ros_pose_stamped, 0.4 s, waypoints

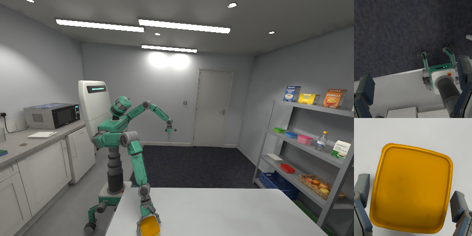R 495 -714 34, 21 -42 -89, -90 -44 -1, 114. L 593 201 223, 0 0 -100, 0 -100 0, 116. Base. Camera 579 -1310 880, 6 97 -25, 100 -5 6
right_pose: {position: {x: 0.4948, y: -0.7137, z: 0.0345}, orientation: {x: 0.823, y: -0.515, z: 0.205, w: 0.124}}
right_gripper: {position: 0.1136}
left_pose: {position: {x: 0.5930, y: 0.2012, z: 0.2226}, orientation: {x: -1.000, y: 0.000, z: 0.001, w: 0.001}}
left_gripper: {position: 0.1160}
base: {forward: 0.0000, left: 0.0000, turn_left: 0.000}

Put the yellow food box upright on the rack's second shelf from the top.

right_pose: {position: {x: 0.4965, y: -0.7157, z: 0.0302}, orientation: {x: 0.825, y: -0.512, z: 0.203, w: 0.129}}
right_gripper: {position: 0.1110}
left_pose: {position: {x: 0.5929, y: 0.2015, z: 0.2222}, orientation: {x: -1.000, y: 0.000, z: 0.001, w: 0.000}}
base: {forward: -0.0003, left: -0.0008, turn_left: 0.001}
